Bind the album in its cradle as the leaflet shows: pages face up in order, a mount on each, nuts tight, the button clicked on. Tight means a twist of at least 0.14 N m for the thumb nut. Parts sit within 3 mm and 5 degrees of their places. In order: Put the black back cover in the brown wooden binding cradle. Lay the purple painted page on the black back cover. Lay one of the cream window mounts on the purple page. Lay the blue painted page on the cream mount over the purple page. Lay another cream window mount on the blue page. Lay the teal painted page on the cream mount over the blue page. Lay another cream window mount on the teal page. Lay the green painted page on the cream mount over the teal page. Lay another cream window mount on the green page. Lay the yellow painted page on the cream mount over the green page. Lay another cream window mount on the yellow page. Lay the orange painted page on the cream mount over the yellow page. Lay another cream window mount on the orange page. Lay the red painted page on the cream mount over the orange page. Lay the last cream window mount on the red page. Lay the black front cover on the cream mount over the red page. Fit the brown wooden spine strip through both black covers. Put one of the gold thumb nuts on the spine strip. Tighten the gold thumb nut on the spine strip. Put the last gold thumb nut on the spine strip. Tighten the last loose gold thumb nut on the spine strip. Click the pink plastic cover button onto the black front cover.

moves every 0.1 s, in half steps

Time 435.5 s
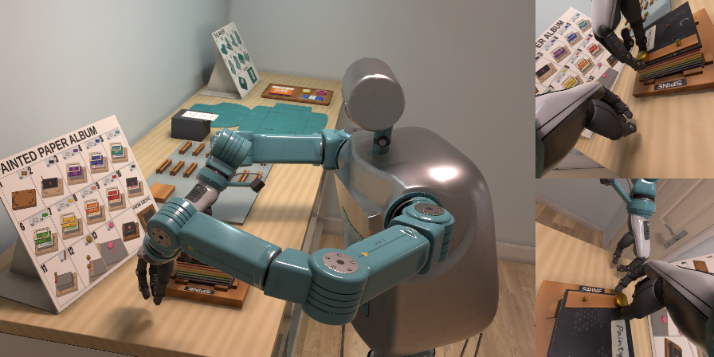C521 R472656554500600500430500428008t499531625i530563626m507545569e488630641 L459666526500600501551501414010t515466625i521441625m504441625e534627477

Rt504511499i498490498
Rt510514499i493487497
Rt513509500i494490497
Ri495491497
Rt512508499
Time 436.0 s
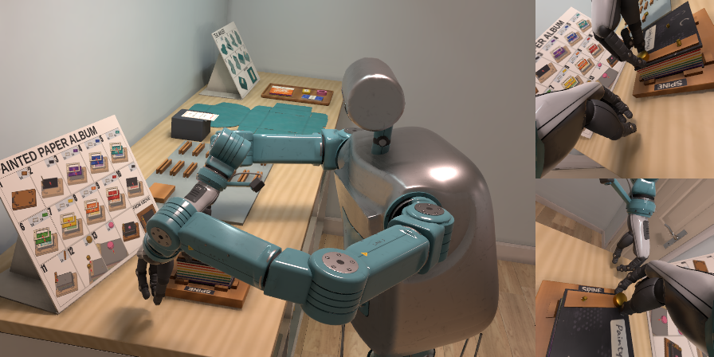C521 R472655554500600500430500428002t502535625i527560626m507545569e488630641 L459666526500600501551501414010t515466625i521441625m504441625e534627477

Rt512509498i495491496
Rt513509498i494491496
Rt513510497i493490496
Rt514511497i494490496
hold
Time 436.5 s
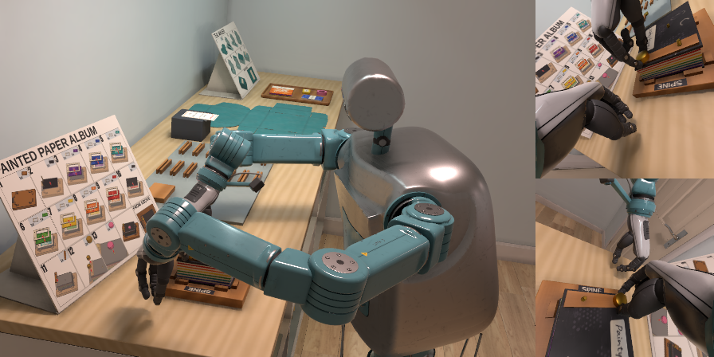C521 R472655554500600500430500428006t506533625i520563626m507545569e488629641 L459666526500600501551501414010t515466625i521441625m504441625e534627477

Rt512512496i497489496
Rt507498500i497501500
Rt506496500i498504500
Rt505495500i500506500
Rt501496500i502504500
